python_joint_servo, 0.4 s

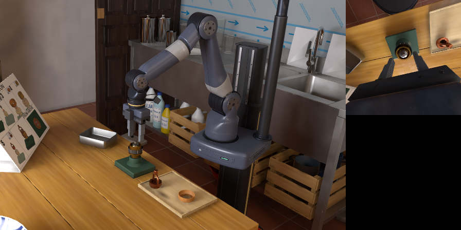R joints 21 30 88 0 62 -10, 469 -159 143, 0 1 -100, 20 98 1, 53. Torso joints 463. Camera 1556 733 786, -77 -52 -36, -57 82 6
arm.servo_j([0.375, 0.530, 1.537, 0.005, 1.079, -0.179])
arm.gripper.move(0.053)
torso.move(0.463)

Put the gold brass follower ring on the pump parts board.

arm.servo_j([0.373, 0.565, 1.561, 0.005, 1.019, -0.170])
